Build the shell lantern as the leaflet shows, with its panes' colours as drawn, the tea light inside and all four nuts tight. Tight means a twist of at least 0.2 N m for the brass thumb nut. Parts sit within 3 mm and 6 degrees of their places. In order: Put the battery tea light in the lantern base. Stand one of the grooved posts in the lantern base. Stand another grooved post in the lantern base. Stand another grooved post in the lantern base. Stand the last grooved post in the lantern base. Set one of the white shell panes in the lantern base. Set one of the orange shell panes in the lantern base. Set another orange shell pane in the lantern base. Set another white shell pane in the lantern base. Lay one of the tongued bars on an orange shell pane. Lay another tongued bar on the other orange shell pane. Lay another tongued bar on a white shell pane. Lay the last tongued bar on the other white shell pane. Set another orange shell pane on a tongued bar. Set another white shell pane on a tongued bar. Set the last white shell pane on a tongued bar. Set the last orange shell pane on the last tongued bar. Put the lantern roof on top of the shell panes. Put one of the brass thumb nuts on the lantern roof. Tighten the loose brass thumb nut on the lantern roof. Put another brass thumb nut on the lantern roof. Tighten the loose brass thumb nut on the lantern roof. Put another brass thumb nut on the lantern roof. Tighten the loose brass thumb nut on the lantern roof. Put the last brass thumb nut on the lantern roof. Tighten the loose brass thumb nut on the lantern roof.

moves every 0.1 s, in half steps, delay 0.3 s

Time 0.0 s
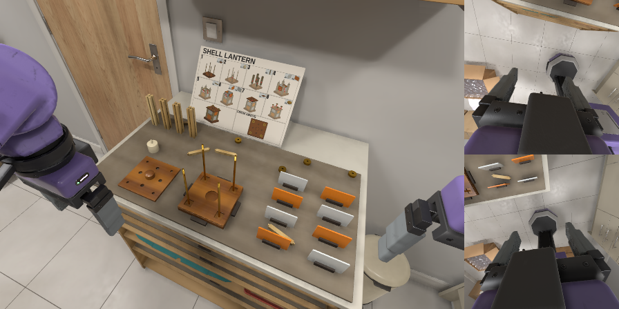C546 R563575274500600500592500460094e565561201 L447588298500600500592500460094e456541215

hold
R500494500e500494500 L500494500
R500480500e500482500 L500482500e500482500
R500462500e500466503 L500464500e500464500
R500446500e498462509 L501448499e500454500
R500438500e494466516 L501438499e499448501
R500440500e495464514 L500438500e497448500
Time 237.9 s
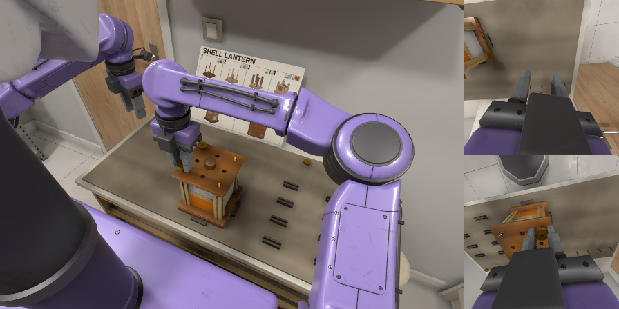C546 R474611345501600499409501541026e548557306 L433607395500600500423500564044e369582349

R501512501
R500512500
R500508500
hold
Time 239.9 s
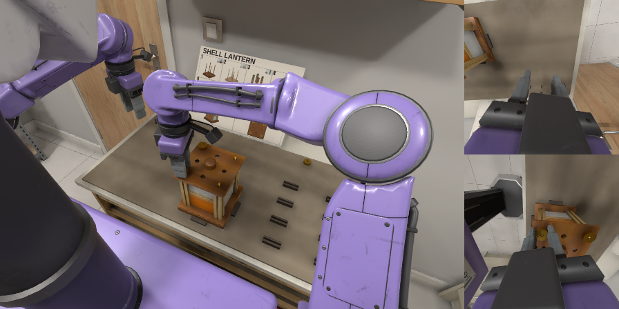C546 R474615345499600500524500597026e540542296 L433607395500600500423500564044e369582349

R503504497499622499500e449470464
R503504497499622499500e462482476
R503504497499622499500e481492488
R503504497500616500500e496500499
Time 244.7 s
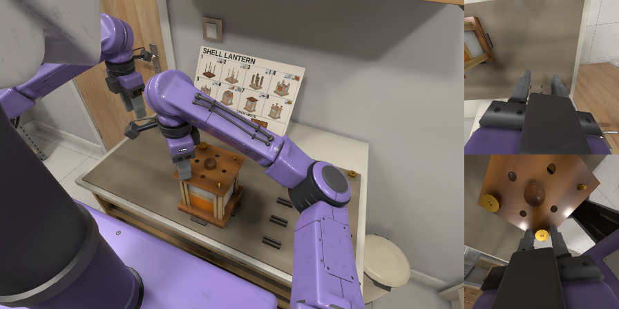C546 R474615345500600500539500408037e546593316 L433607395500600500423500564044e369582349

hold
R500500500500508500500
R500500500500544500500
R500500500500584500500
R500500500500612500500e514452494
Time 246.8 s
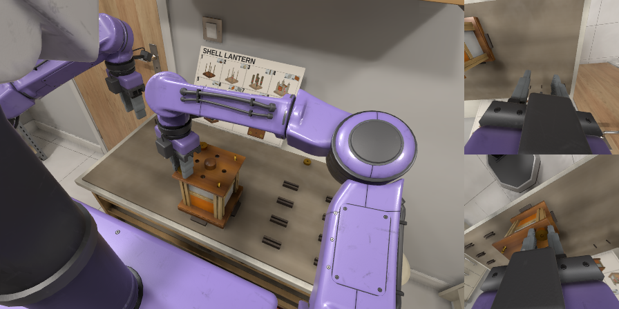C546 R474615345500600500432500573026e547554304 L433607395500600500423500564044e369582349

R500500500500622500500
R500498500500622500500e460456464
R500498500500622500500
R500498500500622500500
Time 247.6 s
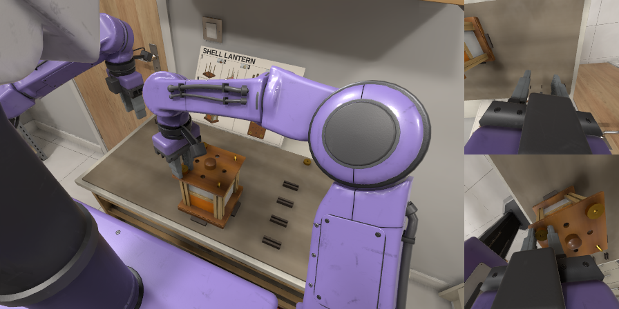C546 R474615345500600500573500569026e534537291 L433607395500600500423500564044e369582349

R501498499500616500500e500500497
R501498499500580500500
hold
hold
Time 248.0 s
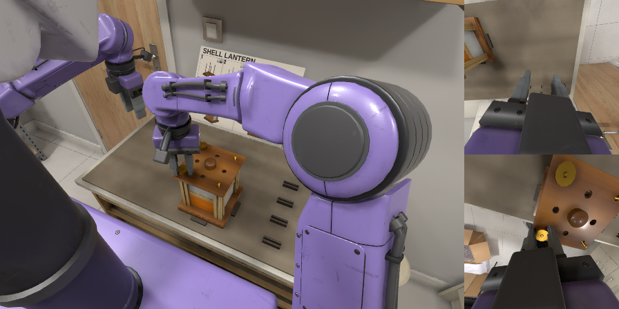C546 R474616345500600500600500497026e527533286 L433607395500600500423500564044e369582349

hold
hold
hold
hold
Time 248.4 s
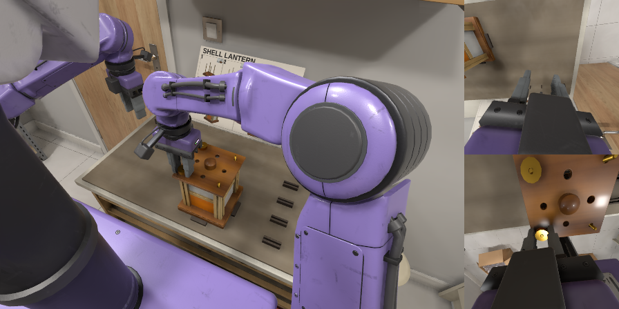C546 R474616345500600500593500463026e527533286 L433607395500600500423500564044e369582349

R501496499
hold
hold
R501496499500500500515
R501496499500500500511
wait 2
R500500500500476500500e516506512
R500500500500436500500
R500500500500400500500
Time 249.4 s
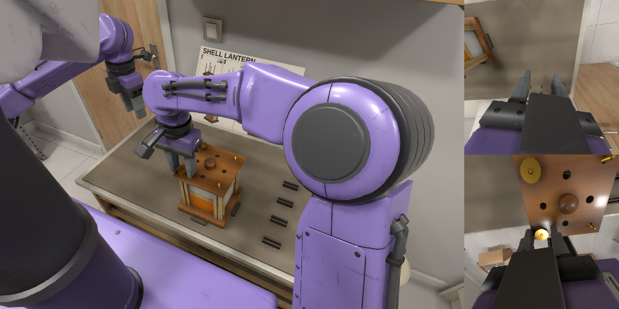C546 R474615345500600500593500463037e527533285 L433607395500600500423500564044e369582349

R501502499500382500500e551534539
R501502499500378500500
R500500500500378500500
R500498500500378500500e541546538
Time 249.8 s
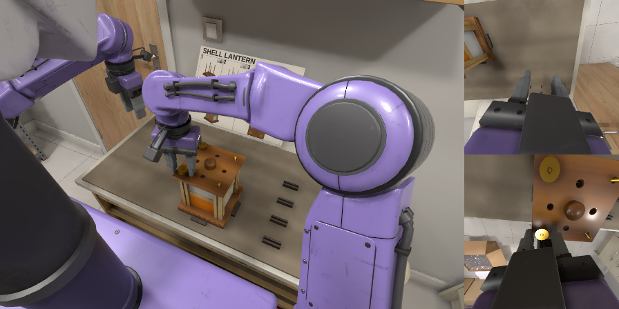C546 R474615345500600500600500495037e531535289 L433607395500600500423500564044e369582349

R500500500500378500500
R501500501500378500500
R500500500500378500500e531552537
R500500500500378500500
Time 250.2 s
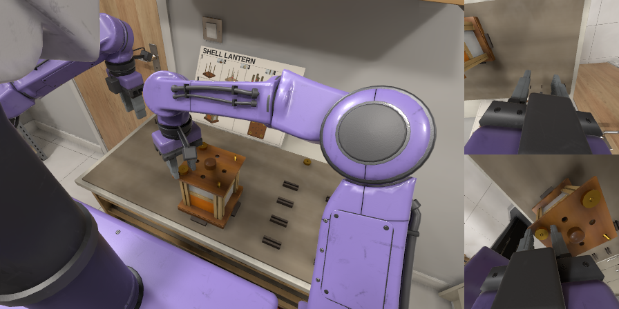C546 R474615345500600500574500568037e540542296 L433607395500600500423500564044e369582349

R501502499500378500500e524560536
R500502500500378500500
R500500500500378500500e515558528
R500500500500378500500
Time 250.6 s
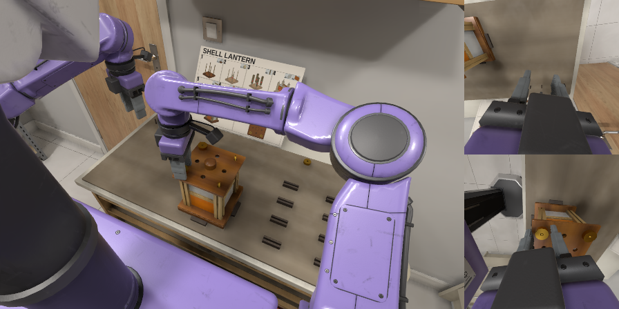C546 R474615345500600500504500600037e546552302 L433607395500600500423500564044e369582349

R500500500501378499500e510560525
R500500500501378499500
R499500499500378500500e504564522
R499500499500378500500
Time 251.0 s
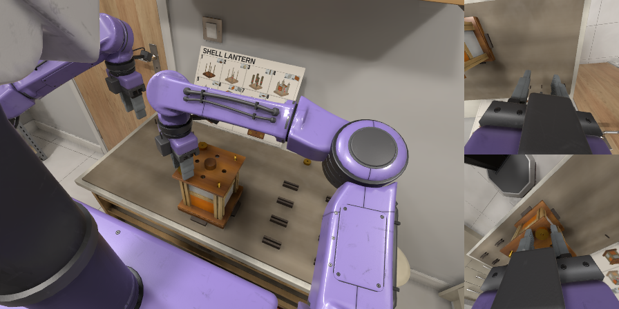C546 R474615345500600499433501574037e550562308 L433607395500600500423500564044e369582349

R499500499500378500500e497564519
R500500500500378500500
R500502500500378500500
R500502500500378500500e489556512
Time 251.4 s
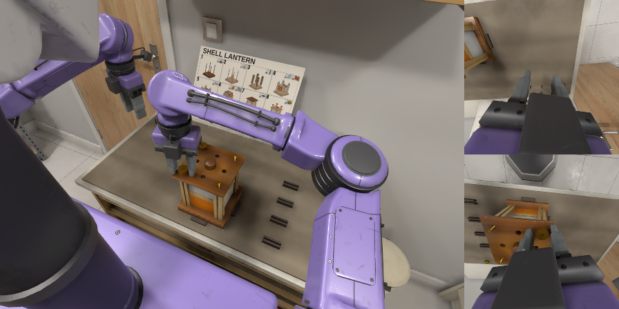C546 R474615345500600500400500505037e550574312 L433607395500600500423500564044e369582349

R500502500500378500500e489542509
R500500500500378500500e493526505
R501500501500378500500e494514503
R501500499500376500500 Le503504503
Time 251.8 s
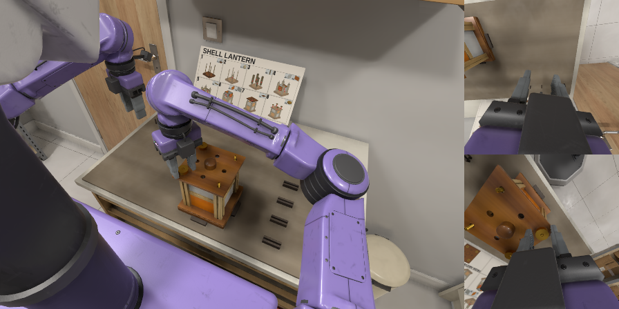C546 R474615345500600500426500433037e549584315 L433607395500600500423500564044e369582349

R501500499500376500500
R500500497500400500500
R500500500500444500500
hold
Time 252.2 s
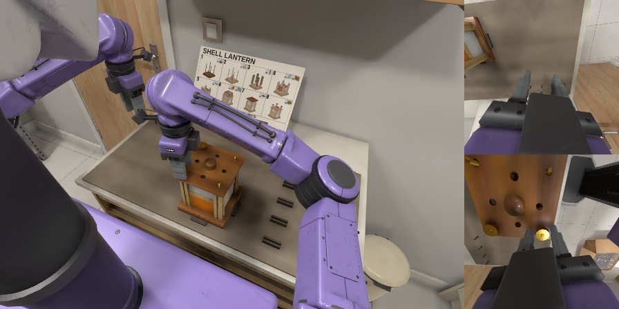C546 R474615345500600500495500400037e547589316 L433607395500600500423500564044e369582349

hold
R501500499500500500463
hold
hold
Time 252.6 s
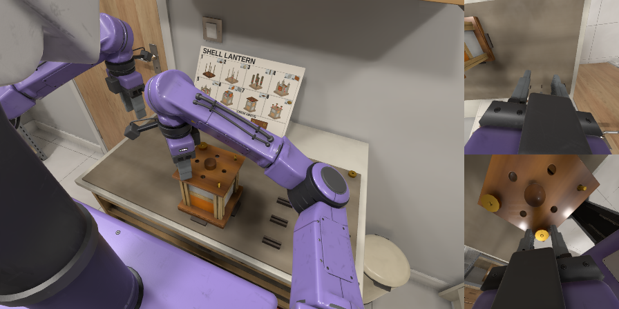C546 R474615345500600500539500408037e546594316 L433607395500600500423500564044e369583349

R500498500
R500498500500524500500
R501498499500566500500
R501498499500602500500
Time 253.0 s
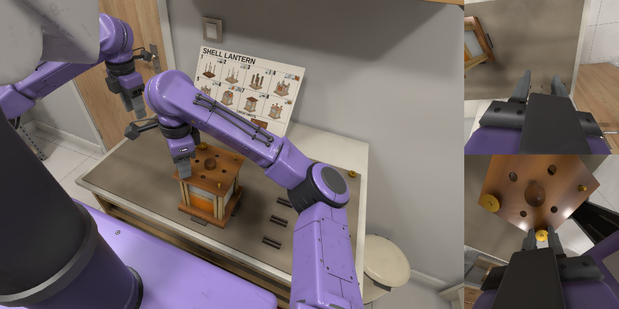C546 R474615345500600500540500408026e546594316 L433607395500600500423500564044e369583349

R500498500500618500500
R500498500500622500500
R500498500500624500500e511440488
R500498500500624500500
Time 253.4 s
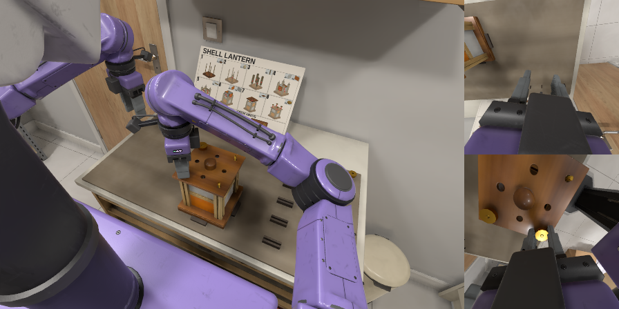C546 R474615345500600500507500400026e547589315 L433607395500600500423500564044e369583349

R500498500500624500500
R501498501500622500500e503438481
R501498501500622500500
R501498501500622500500e495442479
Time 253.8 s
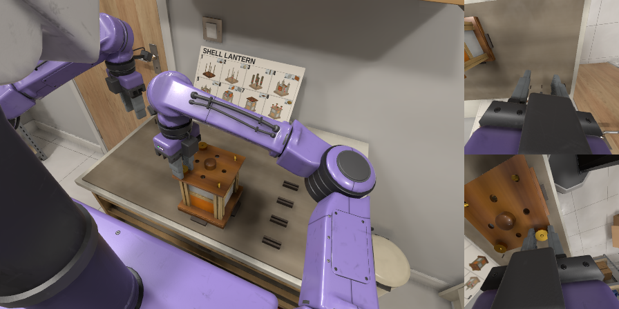C546 R474615345500600500434500425026e550578313 L433607395500600500423500564044e369582349

R501498501500622500500
R501498501500622500500e489442476
R501498501500624500500
R503498503500624500500e482442473
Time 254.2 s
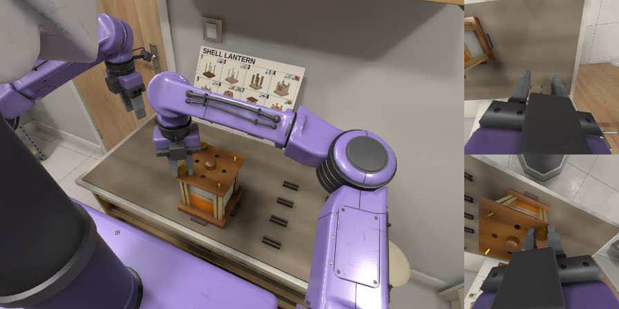C546 R474615345500600500400500493026e550567309 L433607395500600500423500564044e369582349

R503498503500622500500
R504498501500622500500e474446469
R504498501500622497500
R504498501500622497500e467448465
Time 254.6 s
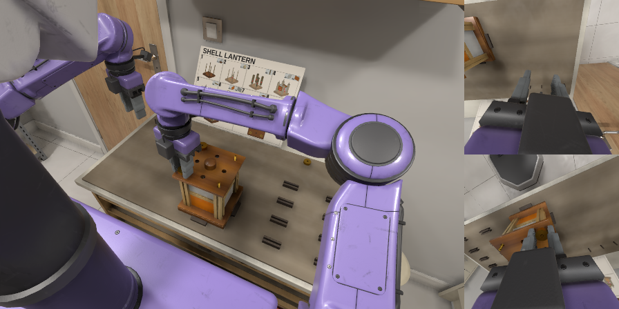C546 R474615345500600500425500566026e548556305 L433607395500600500423500564044e369582349

R504498501500622497500
R503498500499624499500
R504498498499624499500e459456462
R504498498500622500500
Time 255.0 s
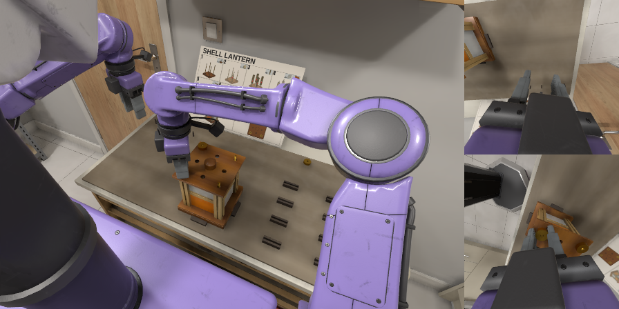C546 R474615345500600500493500600026e543546299 L433607395500600500423500564044e369582349

R504498498500622497500
R503496500499622499500e449468461
R503496500499622499500e456476468
R503496500501622499500e472486480
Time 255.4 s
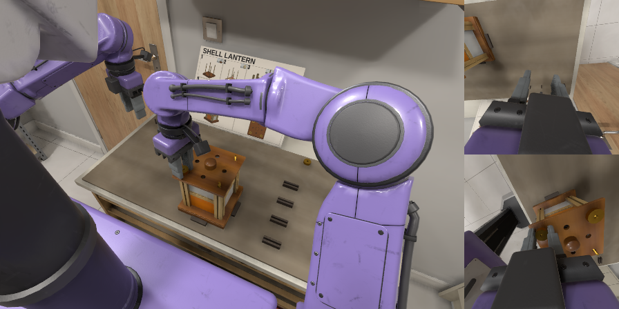C546 R474615345499600500566501575026e536538292 L433607395500600500423500564044e369582349

R501496499501624499500e487492491
R501496499501600499500e499498499
R501496499500558500500
hold
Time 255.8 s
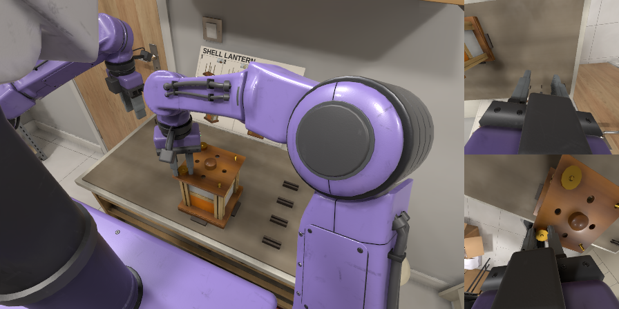C546 R474615345499600500600501507026e528533286 L433607395500600500423500564044e369582349

hold
hold
hold
hold
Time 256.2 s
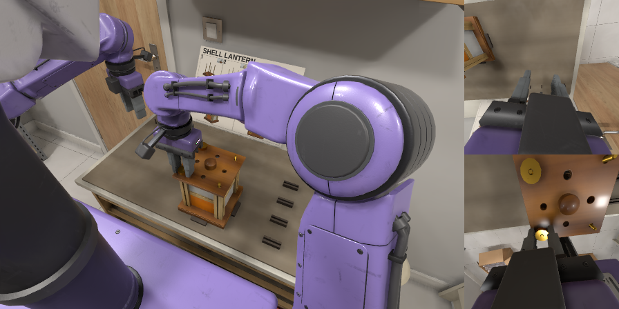C546 R474615345499600500593501463026e528533286 L433607395500600500423500564044e369582349

R499496499
hold
R499494499
hold
hold
R499494499500500500514
R499496499500500500511
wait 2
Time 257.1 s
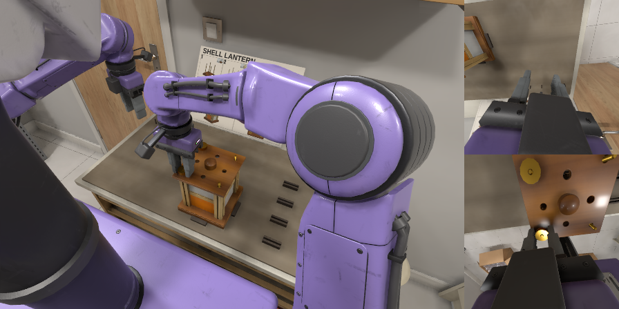C546 R474615345499600500593501463026e528533286 L433607395500600500423500564044e369582349

R501502499500476500500
R501500499500434500500
R501500499500398500500e544526532
R501500501500382500500
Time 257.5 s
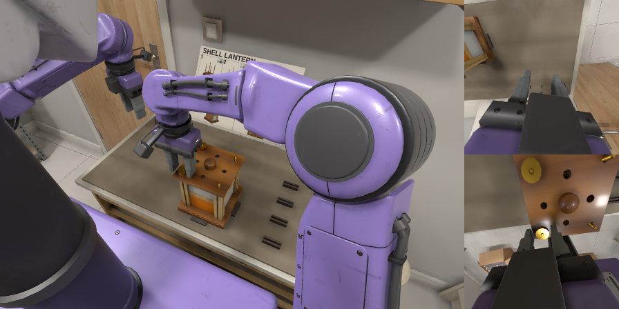C546 R474615345499600500593501463037e527533286 L433607395500600500423500564044e369582349

R501500501500378500500e549540542
R500500500500378500500
R500500500500378500500e543544539
R500502500501378499500
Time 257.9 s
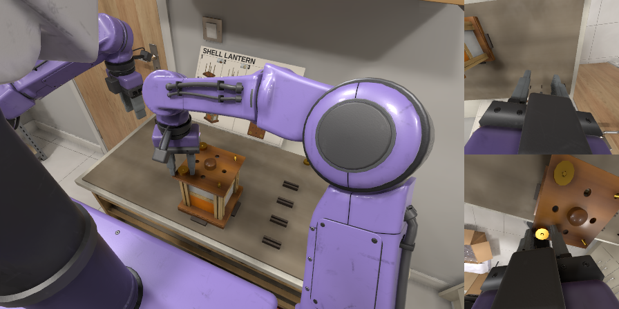C546 R474615345499600500599501515037e534537291 L433607395500600500423500564044e369582349

R500500500500378500500e534550537
R500500497500378500500
R500500500500378500500e529556534
R500500500500378500500
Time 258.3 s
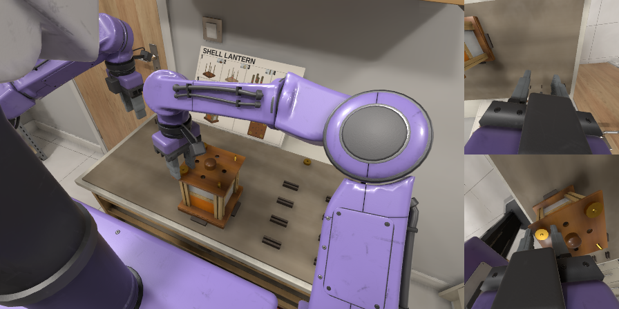C546 R474615345500600500559501581037e542545298 L433607395500600500423500564044e369582349

R500502500500378500500e520560532
R500502500500378500500
R500502500500378500500e515562528
R500500500500378500500
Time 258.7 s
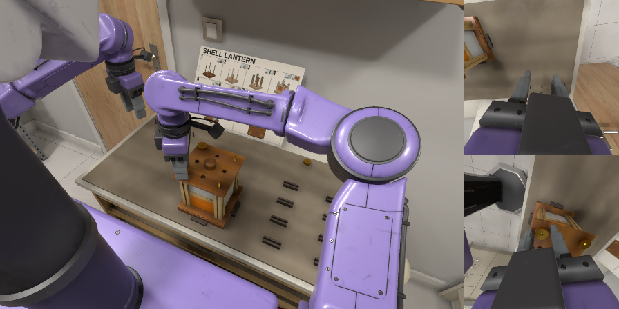C546 R474615345500600499485501599037e547554304 L433607395500600500423500564044e369582349

R501500499500378500500e508562524
R500500500500378500500
R500500500500378500500e498560520
R500500500500378500500
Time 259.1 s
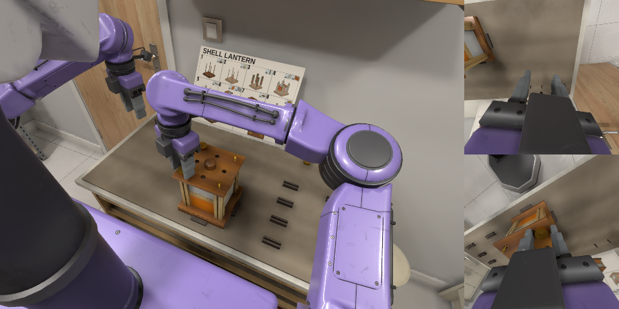C546 R474615345500600499419501559037e550565309 L433607395500600500423500564044e369582349

R499500499500378500500e494560516
R499498499500378500500
R500500500500378500500e489558512
R500500500500378500500e489542509
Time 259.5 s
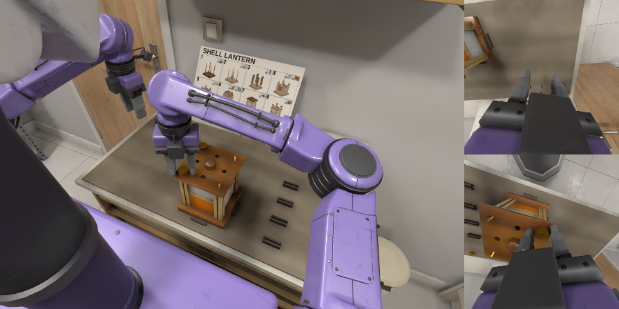C546 R474615345501600500401501485037e550576313 L433607395500600500423500564044e369582349

R500502500500378500500e497522503
R500500500500378500500e499510501
R501500499500378500500
R501498499500378500500
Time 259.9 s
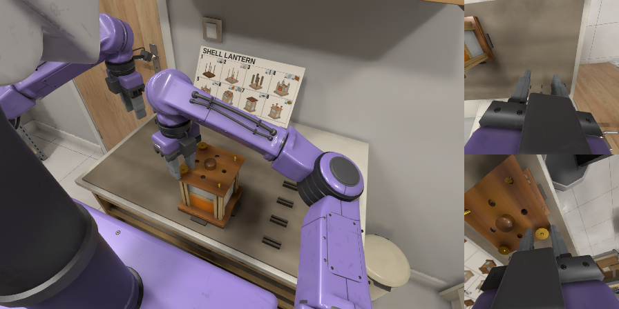C546 R474615345500600500441500419037e548586315 L433607395500600500423500564044e369583349

R500500500500400500500
R500500500500442500500
hold
hold
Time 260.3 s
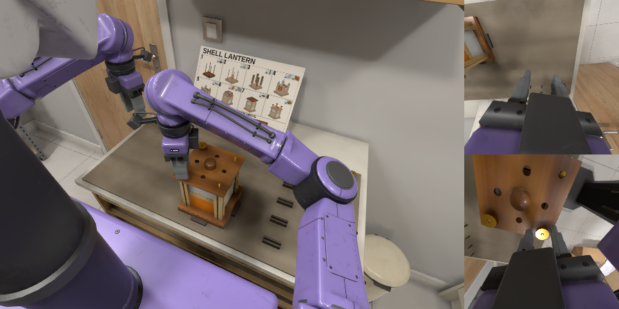C546 R474615345500600500515500401037e547590316 L433607395500600500423500564044e369582349

R500500500500502500463
hold
hold
R501500501500500500500 L500500500
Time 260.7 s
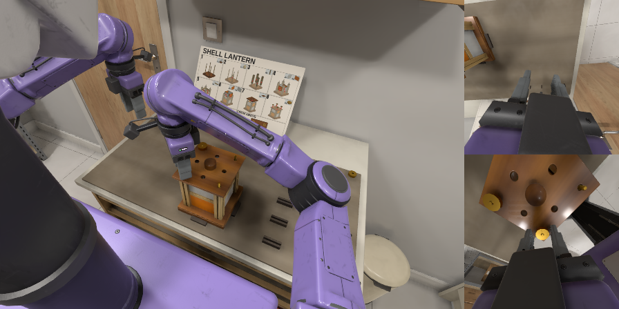C546 R474615345500600500540500408037e546593316 L433607395500600500423500564044e369582349

R501500501500524500500
R500500500500566500500
R500500500500602500500e514460494
R500500500500618500500
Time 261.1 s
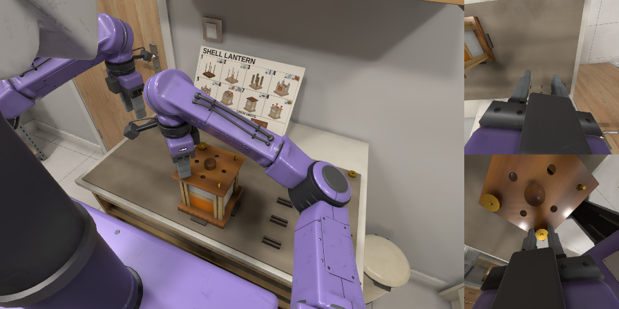C546 R474615345500600500539500408026e546592316 L433607395500600500423500564044e369582349

R500500500500622500500
R499500501500622500500e511440488
R499500501499622499500
R500500500499622499500e502440486
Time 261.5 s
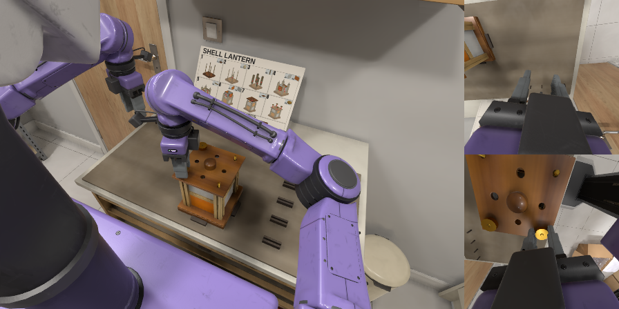C546 R474615345500600500487500401026e548586315 L433607395500600500423500564044e369583349

R500500500500624500500
R500500500500622500500e502442480
R501500501500622500500
R501500501500622500500e493442478
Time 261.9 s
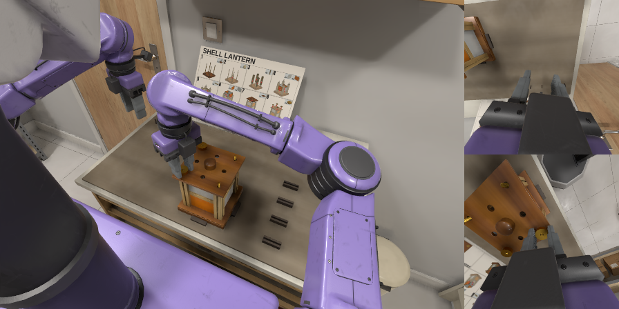C546 R474615345500600500421500439026e550575312 L434607394500600500423500564044e369582349

R501500501500624500500
R501500501499622499500e486442474
R501500501499622499500
R501500501500622497500e477446471
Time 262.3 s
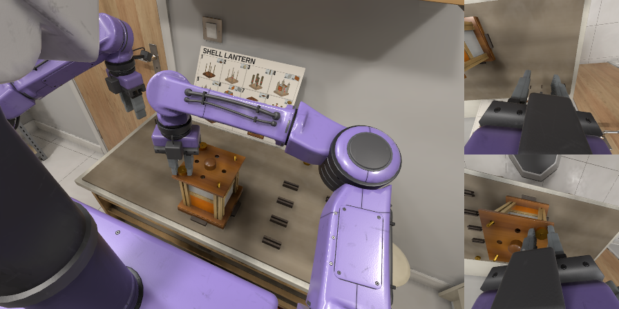C546 R474615345500600500401500513026e550564308 L433607395500600500423500564044e369582349

R501500501500622497500
R501500501500622497500
R503498500499622499500e467448465
R503498500499624499500
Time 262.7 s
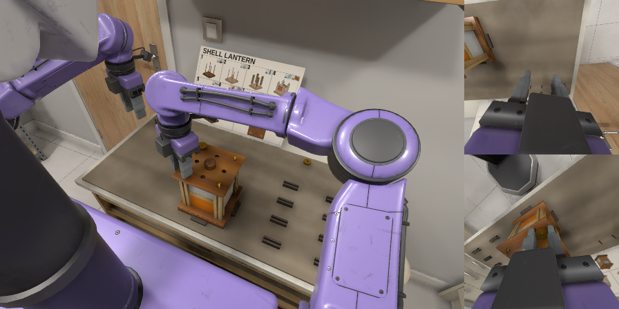C546 R474615345499600500439500579026e547553303 L433607395500600500423500564044e369582349

R503498500499622499500
R503498500499622499500e457456464
R501498499499622499500
R501498499501622499500
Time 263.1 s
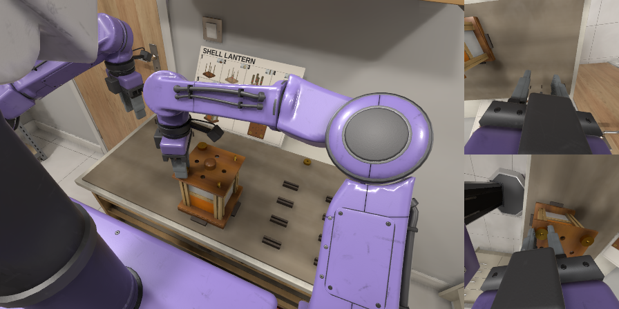C546 R474615345499600500513500599026e541544297 L433607395500600500423500564044e369582349

R501498499501622499500e449468461
R501498499500622500500e457478469
R501498499499622499500e474488481
R501498499499622499500e485496492
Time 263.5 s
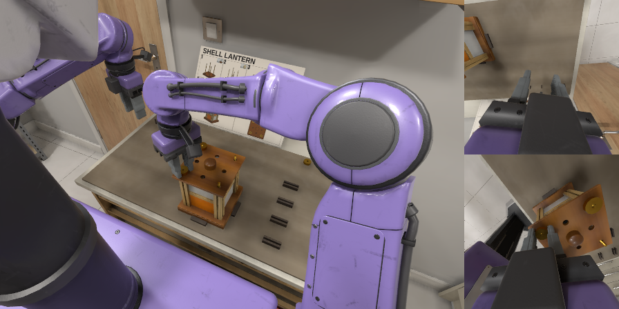C546 R474615345499600500579501561026e533536290 L433607395500600500423500564044e369582349

R500498500500600500500e499500501
R500498500501558499500
hold
hold
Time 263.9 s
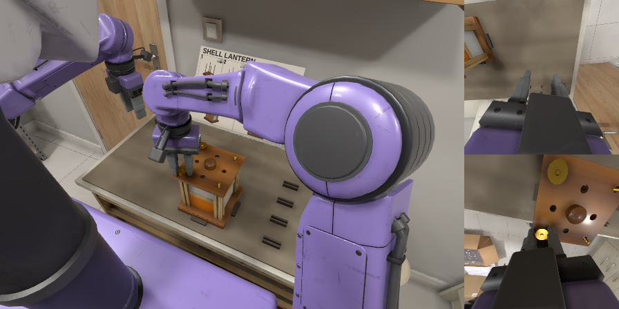C546 R474615345499600500599501487026e527533286 L433607395500600500423500564044e369582349

hold
hold
hold
R500500500
hold
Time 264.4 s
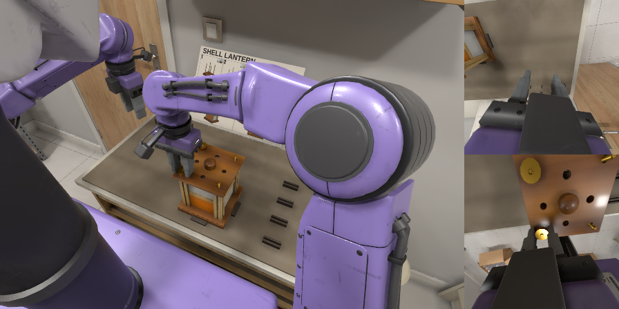C546 R474615345499600500593501463026e527533286 L433607395500600500423500564044e369582349

hold
R499500501500500500515
R499500501500500500511
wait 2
R501500499500476500500
R501500499500434500500
